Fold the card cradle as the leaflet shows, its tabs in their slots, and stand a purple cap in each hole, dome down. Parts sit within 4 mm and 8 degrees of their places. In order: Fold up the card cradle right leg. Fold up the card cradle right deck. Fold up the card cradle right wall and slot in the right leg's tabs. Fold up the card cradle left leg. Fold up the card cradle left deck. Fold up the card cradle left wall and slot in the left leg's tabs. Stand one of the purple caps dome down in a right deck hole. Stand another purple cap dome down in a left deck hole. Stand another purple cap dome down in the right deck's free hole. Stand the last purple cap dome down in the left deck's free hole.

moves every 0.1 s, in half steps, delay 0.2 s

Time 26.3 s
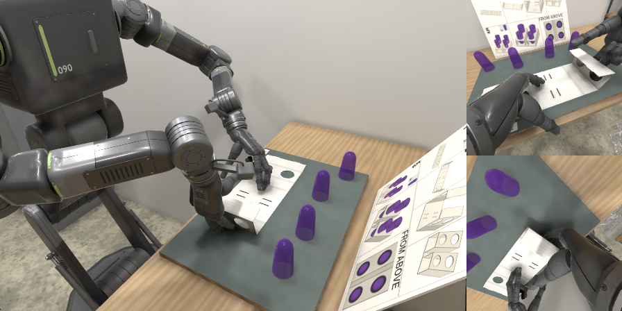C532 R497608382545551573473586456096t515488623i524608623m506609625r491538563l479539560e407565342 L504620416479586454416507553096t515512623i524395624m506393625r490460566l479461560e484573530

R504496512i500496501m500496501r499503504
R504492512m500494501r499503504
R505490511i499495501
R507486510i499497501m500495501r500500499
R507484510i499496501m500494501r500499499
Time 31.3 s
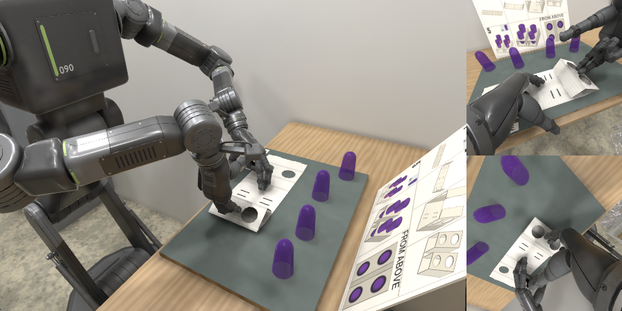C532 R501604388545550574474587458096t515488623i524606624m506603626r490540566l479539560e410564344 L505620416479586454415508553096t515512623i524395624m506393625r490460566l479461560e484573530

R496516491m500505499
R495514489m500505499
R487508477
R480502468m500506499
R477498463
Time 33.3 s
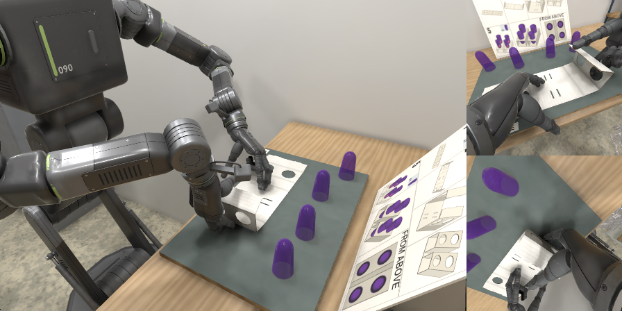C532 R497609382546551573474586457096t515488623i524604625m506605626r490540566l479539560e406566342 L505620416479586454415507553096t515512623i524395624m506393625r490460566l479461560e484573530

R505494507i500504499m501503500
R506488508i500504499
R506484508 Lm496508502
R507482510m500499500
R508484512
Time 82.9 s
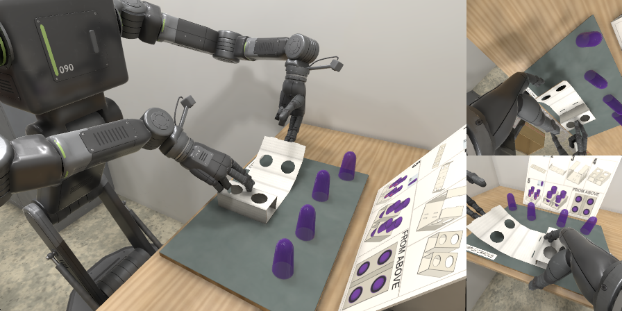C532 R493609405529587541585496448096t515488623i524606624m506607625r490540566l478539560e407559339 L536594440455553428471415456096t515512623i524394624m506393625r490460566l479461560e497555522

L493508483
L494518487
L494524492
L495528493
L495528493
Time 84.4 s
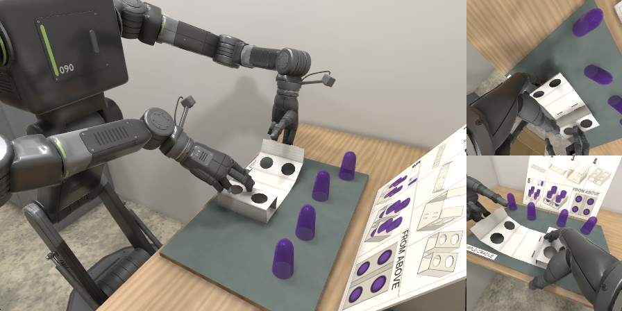C532 R493609405528587541585496448096t515488623i524606624m506607625r490540566l478539560e407559339 L529606431458563434465422447096t515512623i524393624m506392625r490460566l479461560e497561514

L480526470512502492500i500504502m500504501
L490520485m500501500
Rm495496502 L495516493
L498512497
L499508498i500499500
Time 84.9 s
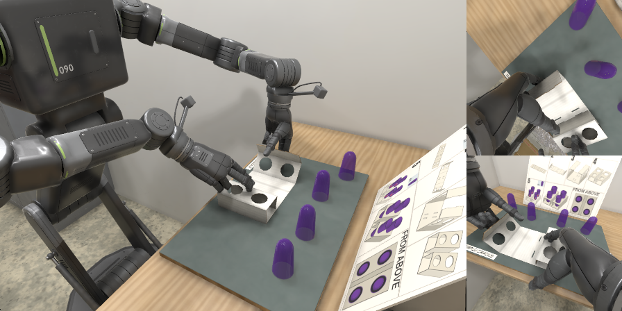C532 R493609405528587541585496448096t515488623i524606624m506606625r490540566l478539560e407559339 L526612425463573442460431439096t515512623i524395624m506394625r490460566l479461560e497562508

hold
Lr500499501
hold
hold
L501498497
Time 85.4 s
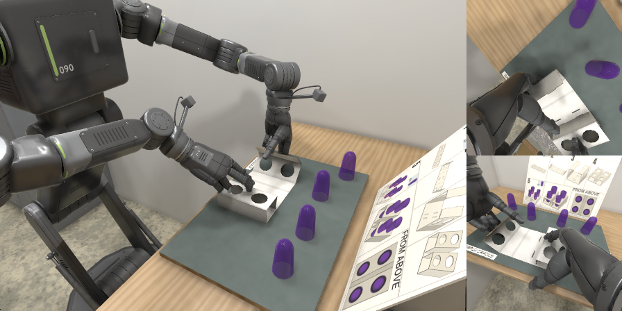C532 R493609405528587541585496448096t515488623i524606624m506607625r490540566l478539560e407559339 L526613425463573442460432439096t515512623i524394624m506394625r490460566l479461560e497562508

L505482507495500503500
L511464516488500508500i500501500
L521452534482498513500
L527450547474500515500i500499500
L536468555474500515500i500496499
L538494554477500513500r500500499
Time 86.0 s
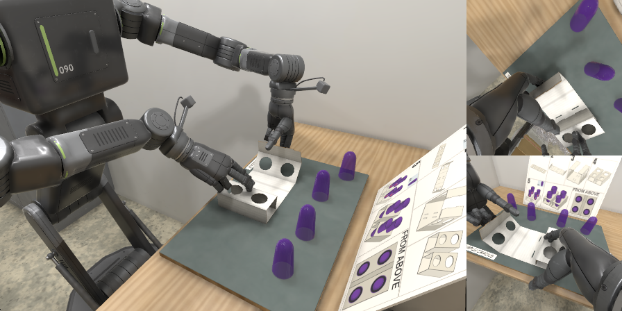C532 R493609405529587541585496448096t515488623i524606624m506606625r490540566l478539560e407559339 L528606430459565436465424445096t515512623i524398625m506394625r490459567l479461560e497560515

L524530535487500509500
L507548510e493512505
L498540497i500499500
L499516496
hold
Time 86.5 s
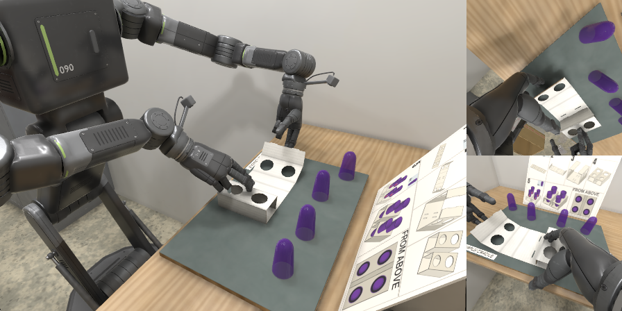C532 R493609405529587541585496448096t515488623i524606624m506607625r490540566l478539560e407559339 L534610438454552428471415456096t515512623i524395624m506394625r490459566l479461560e494562520

hold
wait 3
L502500499
hold
hold
hold
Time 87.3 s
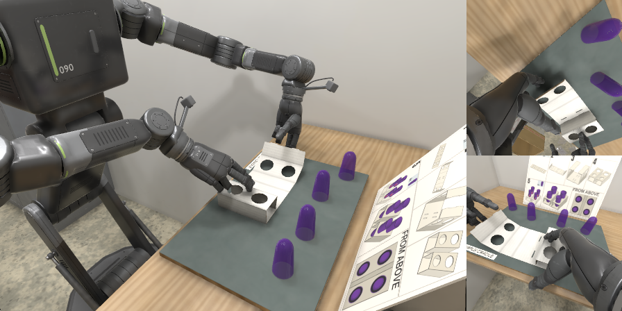C532 R493609405528587541585496448096t515488623i524606624m506606625r490540566l478539560e407559339 L534611438454553428471415456096t515512623i524394624m506394625r490459566l479461560e494562520

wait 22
Rm495496501
hold
hold
hold
Rm495496502
hold
hold
hold
hold
hold
hold
hold
hold
Rm495495502
hold
hold
hold
hold
hold
hold
hold
hold
hold
Rm495495503
hold
hold
Rm495495502
hold
Rm495495501
hold
hold
L502472506
L505444514
Rm495496501 L505426511
L501430502
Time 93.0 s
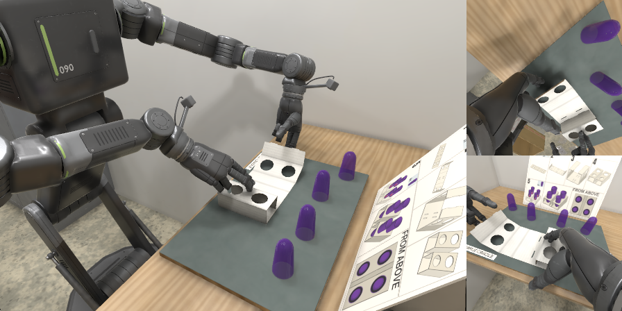C532 R493609405529587541585496448096t515488623i524606624m506606625r490540566l478539560e407559339 L535606439454553428471415456096t515512623i524394624m506394625r490459566l479461560e495560521

L496452491
L494478485
L493500483
L493508486502500499500
L491516484511500495500
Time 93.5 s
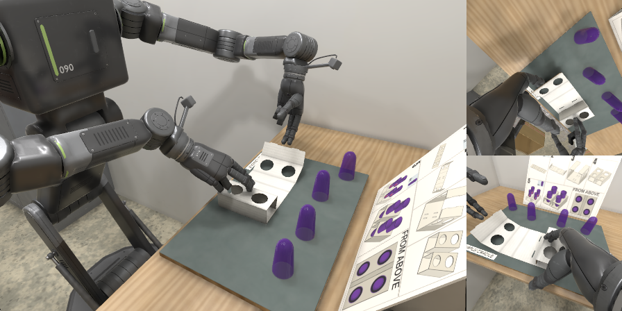C532 R493609405528587541585496448096t515488623i524606624m506607625r490540566l478539560e407559339 L534596438454553428471415456096t515512623i524394624m506394625r490459566l479461560e496557521

L487518477519500489500
L483522473526500485500
Rm495495502 L482526471528500481500
L482526471526500482500
L482524471525500483500
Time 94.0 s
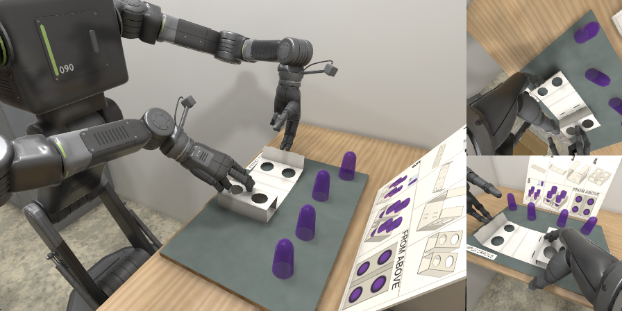C532 R493609405528587541585496448096t515488623i524606624m506607625r490540566l478539560e407559339 L531602434461568438463427443096t515512623i524394624m506394625r490459566l479461560e498558515

L482520471521500488500m501500501
L481514469516500491500
L482514471m501497500
L485514474
L490516482495500503500
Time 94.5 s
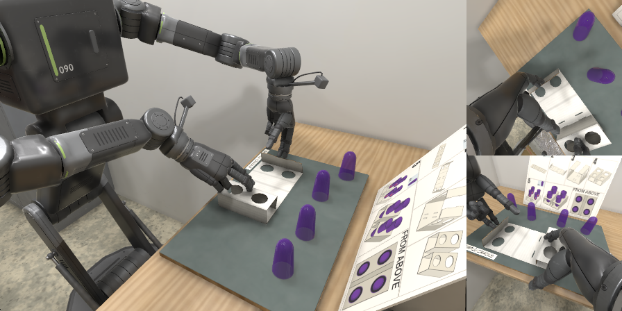C532 R493609405528587541585496448096t515488623i524606624m506607625r490540566l478539560e407559339 L527606427468581451456441432096t515512623i524394624m507394626r490459566l479461560e499558505

L494518487489500505500e496508508
L498522497486498507500
Rm494495502 L501522502487498509500
L502522503490500507500
L503518501m499499500
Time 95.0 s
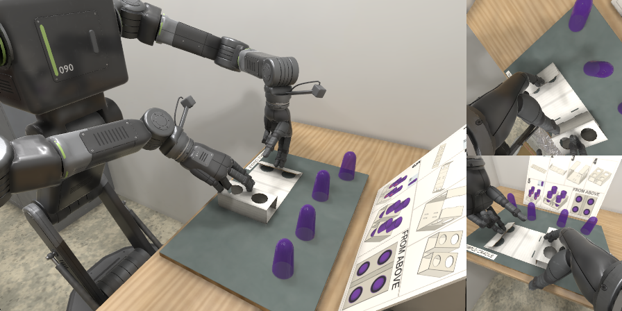C532 R493609405528587541585496448096t515488623i524606624m506607625r490540566l478539560e407559339 L526611425465575444460434437096t515512623i524394624m507394625r490459566l479461560e498561506

L502512499497500502500
Rm495494502 L499508498m500496500
hold
Lm500495500
Li501499500m500494500
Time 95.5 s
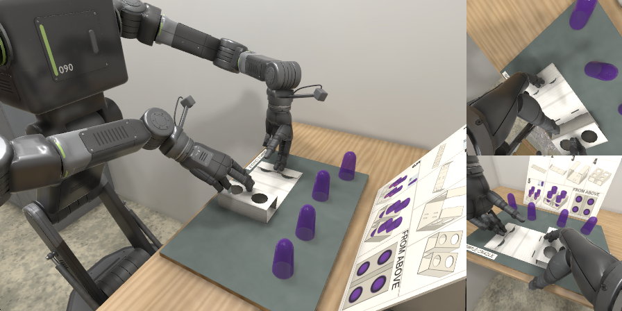C532 R493609405528587541585496448096t515488623i524606624m506607625r490540566l478539560e407559339 L526613425464573442460432438096t515512623i523395624m506397626r490459566l479461560e497562507

L499504498
Rm495493502 L505488507493500505500m500493499
L511468516488500508500m500492499
L526452533479500512500i500499500
L532450546474500515500
L537468557473500517500m500502500
L533494555477500513500m500504500
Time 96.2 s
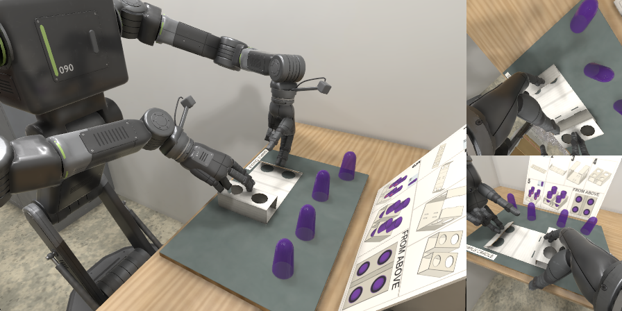C532 R493609405529587541585496448096t515488623i524606624m506606625r490540566l478539560e407559339 L530606429459565436465424445096t515512623i524395624m506389625r490459566l479461560e497560514

L519526535487500509500
L505544511m500502500
L498536497
hold
hold
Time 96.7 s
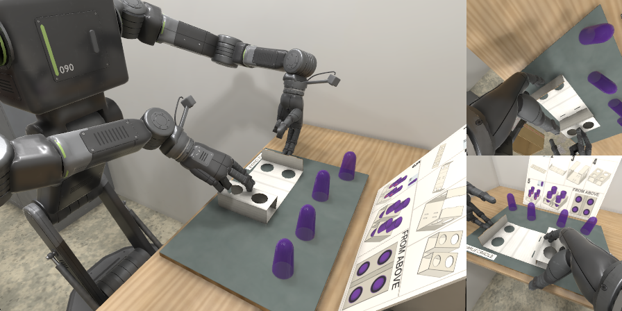C532 R493609405529587540585496448096t515488623i524606624m506606625r490540566l478539560e407559339 L535609438454552428472415456096t515512623i524394624m506393625r490459566l479461560e494562520

hold
hold
Rm495494502
hold
hold
hold
hold
hold
hold
Rm495495502
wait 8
Rm495494501
hold
hold
hold
hold
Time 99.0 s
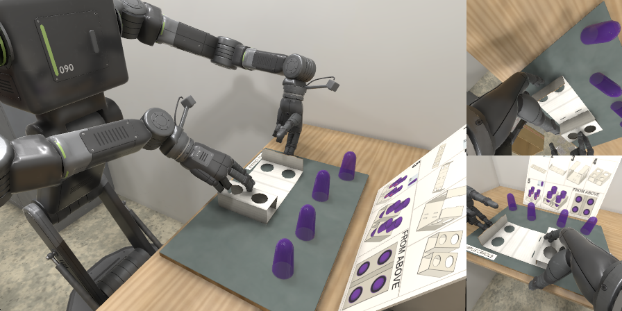C532 R493609405528587541585496448096t515488623i524606624m506607625r490540566l478539560e407559339 L534610438455553428472415456096t515512623i524394624m506393625r490459566l479461560e494562520

Rm495495502
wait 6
Rm495494503
hold
hold
hold
hold
hold
Rm495494501
hold
L497502495
L492506491
Rm495495502 L486508483
L485504479
L487498482
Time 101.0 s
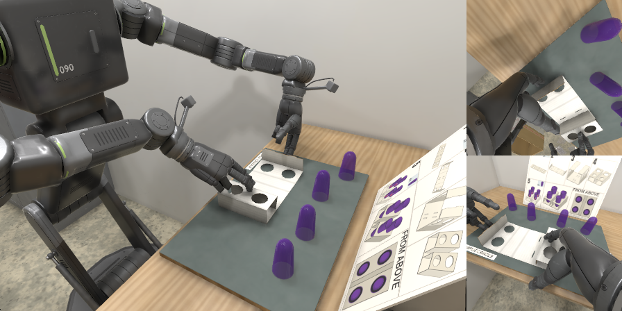C532 R493609405529587541585496448096t515488623i524606624m506606625r490540566l478539560e407559339 L533611436455553428472415456096t515512623i524394624m506393625r490459566l479461560e494563519

L492490488
L493484490m500501501
L493478490m500502501
L495476489i499502501m500503501e506488501
L493474486m500504501
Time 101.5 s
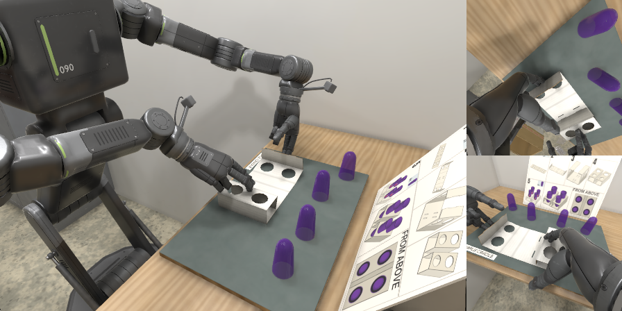C532 R493609405529587540585496448096t515488623i524606624m506606625r490540566l478539560e407559339 L531609434455553428471415455096t515512623i524393624m506391625r490459566l479461560e495563518

L487474477508502494500
L476474465521502485500i500502501m500504501
L471476454532502480500
L470480450532500480500
L472486449531500481500
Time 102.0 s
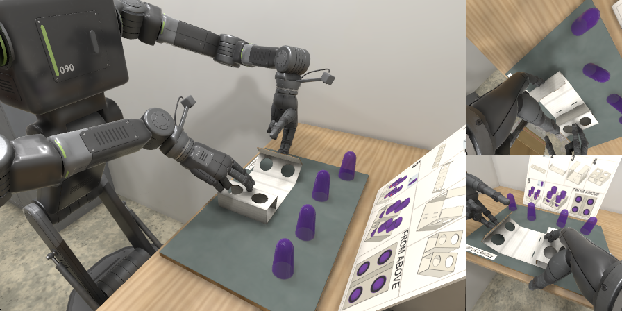C532 R493609405529587540585496448096t515488623i524606624m506607625r490540566l478539560e407559339 L528603429459566436464425445096t515512623i524395624m506394625r490459566l479461560e498559513

L470492450527500483500
L472496456518500488500i500499500
L474500459510500493500
Rm495494501 L478504464505500497500m501500500
L479506466m501499500
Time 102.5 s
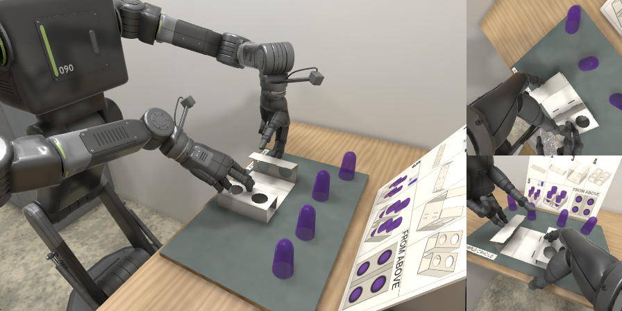C532 R493609405529587541585496448096t515488623i524606624m506607625r490540566l478539560e407559339 L522601419469582451456442431096t515512623i524395625m506396626r490459566l479461560e500557498

L481510469498500501500m501498500
L485512474492500506500m501498500
Rm495494502 L495500493495500503500m501498500
L509484516502500499500m500498500
L525476536e508478526
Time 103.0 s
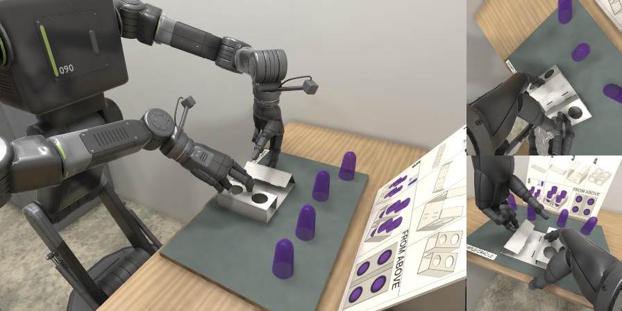C532 R493609405528587541585496448096t515488623i524606624m507606625r490540566l478539560e407559339 L518603412468580450457441432096t515512623i524396625m507395626r490459566l479461560e499558493

L531486549498500501500
L541496566479500515500
L548504581454500529500
L548520581448500531500
L538540562460500523500
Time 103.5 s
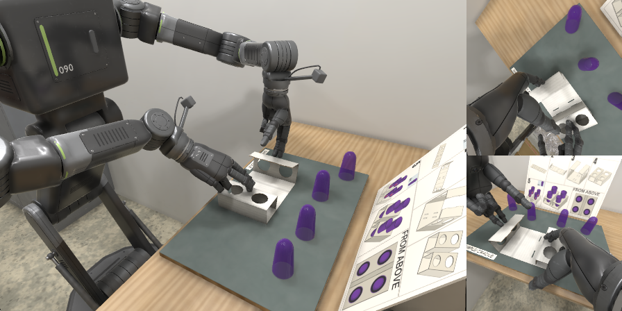C532 R493609405528587541585497448096t515488623i524606624m507606625r490540566l478539560e407559339 L526600425461570440462429441096t515512623i524396625m507393626r490459566l479461560e499557509

Rm495494503 L515552526477500513500
Rm495494503 L494550492
L483534475498500501500
L487518477
L494506487
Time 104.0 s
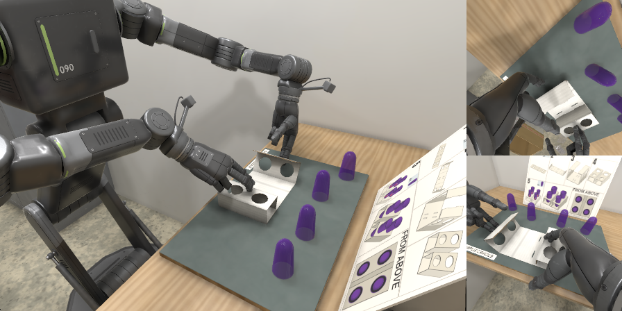C532 R493609405529587541585496448096t515488623i524606624m506606626r490540566l478539560e407559339 L529610430454552428471415456096t515512623i524396625m507393626r490459566l479461560e494564517

hold
Rm495494501
hold
hold
hold
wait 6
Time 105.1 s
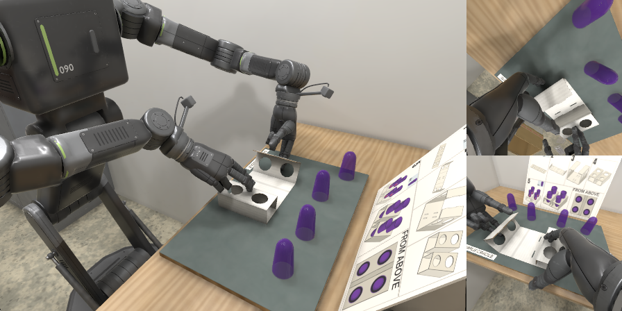C532 R493609405529587541585496448096t515488623i524606624m506607625r490540566l478539560e407559339 L528611429454553428471415456096t515512623i524396625m507393626r490459566l479461560e494564516

hold
hold
hold
hold
hold
hold
hold
hold
hold
hold
Rm494495502
hold
hold
hold
hold
Rm495494502
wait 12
L491504487
L483510473
L480510468
L482506471
L483504475
L482502478i500498499m500498499
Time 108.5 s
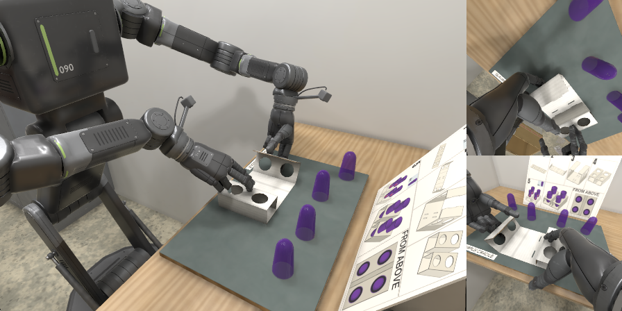C532 R493609405529587541585496448096t515488623i524606624m506607625r490540566l478539560e407559339 L526613425455553428471415456096t515512623i523396625m507395626r490459566l479461560e494566513

L489502484i500497499
hold
Rm495493501 L493500490m499499500
L494496492
L494492492i501499500
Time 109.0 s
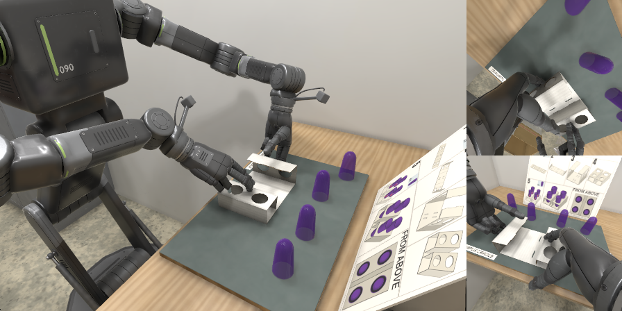C532 R493609405529587540585496448096t515488623i524606624m506607625r490540566l478539560e407559339 L524612422455554429470416455096t515512623i523394624m506393624r490459566l479461560e495566512

Rm495493502 L495488493m499501501
L495486493i501501500m500502501e504490502
L495484493i501502501m500504502
L494484492i500502501
Rm495494503 L493484490m500505501
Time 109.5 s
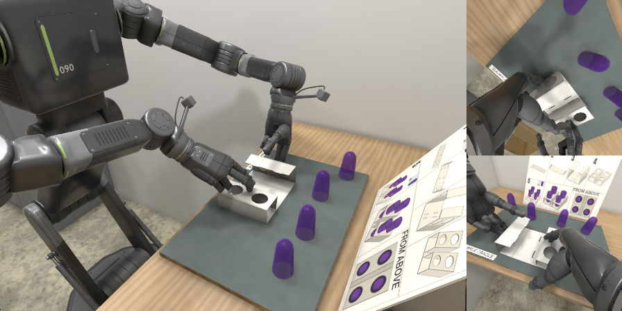C532 R493609405528587541585496448096t515488623i524606624m506606625r490540566l478539560e407559339 L524610422455553429471415455096t515512623i524393624m506390625r490459566l479461560e495564512

L494482487i500502501m499507501
L493482486
L493486486m500509502
L492488488i500502501m500510502
L501490502m500511502
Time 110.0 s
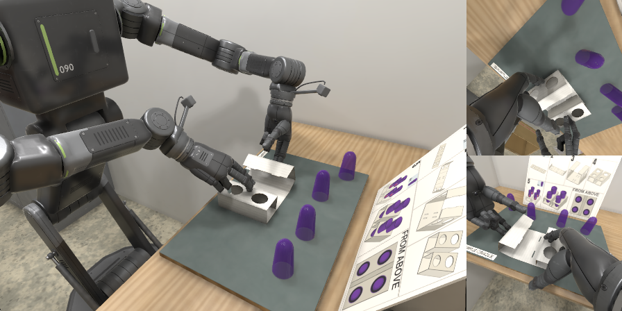C532 R493609405529587540585496448096t515488623i524606624m506606626r490540566l478539560e407559339 L523607421455554429471416455096t515512623i524394624m506389624r490459566l479461560e496563511

L511494516m500512502
L520506532
L522518538i500498500m500499500
Rm495494501 L518518529m500494499
L510512515
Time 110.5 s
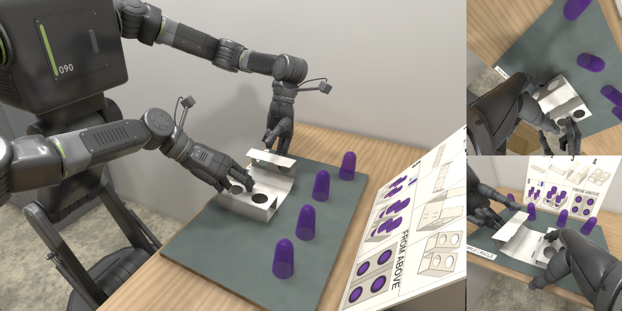C532 R493609405529587541585496448096t515488623i524606624m506606626r490540566l478539560e407559339 L526608426454553428471415456096t515512623i524396625m506400626r490459566l479461560e495563514

Lm500496499
L500500500
hold
hold
hold
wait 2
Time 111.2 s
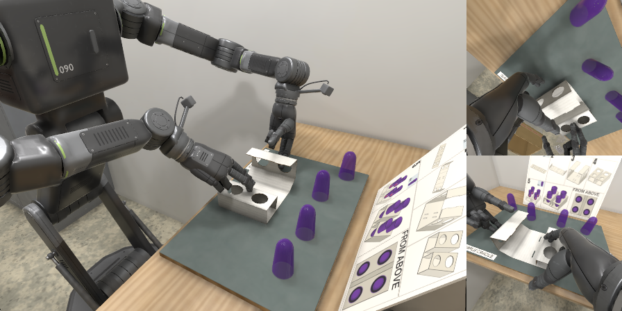C532 R493609405529587541585496448096t515488623i524606624m507606626r490540566l478539560e407559339 L528609428454553428471415456096t515512623i524395624m506394625r490459566l479461560e495564515

hold
hold
hold
hold
Rm496494502
hold
hold
hold
hold
Rm495494502
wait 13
Rm495494503
hold
hold
hold
Rm494494501
hold
hold
hold
hold
hold
L505506507t500495501i500509501m500505500
L509512516t500490501i500515501m500511500
L513516523t500489501i500515501m500512500
L514514520t500487500i500513500m500512500
L514516520t500488500i500512500m500512500
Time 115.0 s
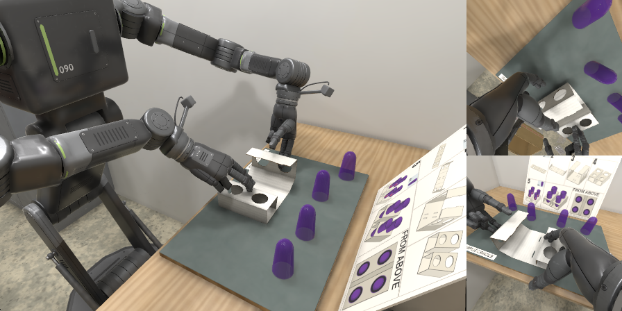C532 R493609405529587541585496448096t515488623i524606624m506606625r490540566l478539560e407559339 L529611431454553428471415456082t515503624i524409625m506403625r490459566l479461560e494564517

L511516516t500488500i500512500m500512500
L508520512t500487500i500506500m500512500
L502520503t500489500i500505500m500511500
Rm495494501 L497518495t500499500i500502500m500501500
L491514484t500495499i499507499m500502499r500500499l500500498
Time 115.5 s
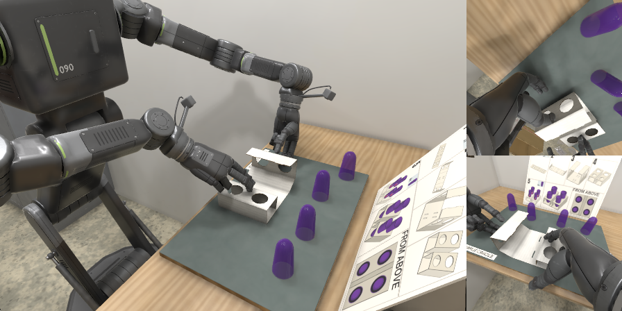C532 R493609405529587541585496448096t515488623i524606624m506606625r490540566l478539560e407559339 L532616434454552428471415456046t515484624i524423625m506422625r490459566l479461560e494565518

L483510468t500498500i500502500m500502500r500501500l500500499
Rm495494502 L469510451t500496500i500502500
L463508443t500490499i500504500m500504500r500500498l500500499
L464504445502500499500t501484497i499508499m500506499r500500497l501500497
L472494459513500494500t500502500i500498500m501496501r500500501l500500501
